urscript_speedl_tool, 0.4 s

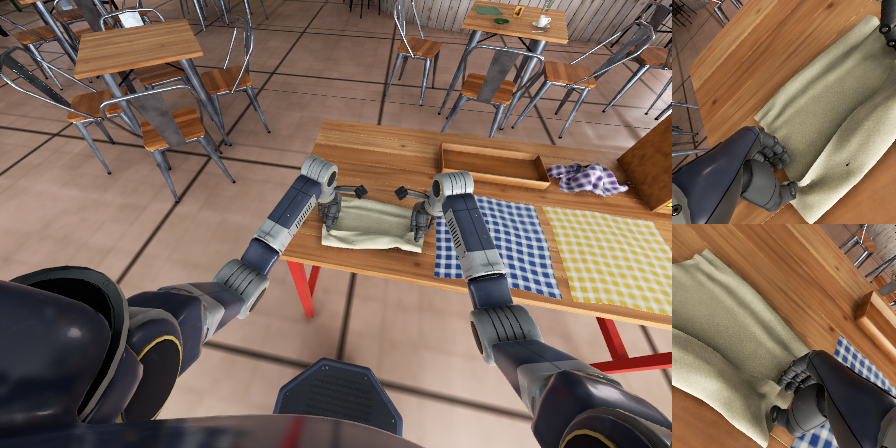R 244 636 417, -4 93 -37, 11 37 92, 26, tips 15 26 124, 21 67 125, 4 67 125, -13 68 121, -28 70 109. L -16 636 454, -10 93 -36, -26 -37 -89, 27, tips 15 -26 125, 21 -67 125, 4 -68 125, -13 -68 121, -28 -69 109. Base. Head 12 54. Camera 661, 0 81 58, 100 0 0

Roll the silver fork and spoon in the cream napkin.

speedl(in_tool([-0.006, -0.002, -0.034, 0.00, 0.00, 0.00]), a=5) # right
rq_move(178) # right
set_thumb([0.000, 0.000, 0.000]) # right
set_index([-0.001, 0.005, -0.001]) # right
set_middle([0.000, 0.003, -0.001]) # right
set_ring([0.000, 0.006, 0.000]) # right
set_little([-0.001, 0.005, -0.001]) # right
speedl(in_tool([-0.005, 0.002, -0.031, 0.00, 0.00, 0.00]), a=5) # left
rq_move(174) # left
set_thumb([0.000, 0.005, 0.000]) # left
set_index([0.002, -0.004, -0.001]) # left
set_middle([0.000, -0.005, 0.000]) # left
set_ring([0.000, -0.005, 0.000]) # left
set_little([0.000, -0.005, 0.000]) # left
set_base([0.000, 0.000, 0.000])
set_head([0.00, 0.00])
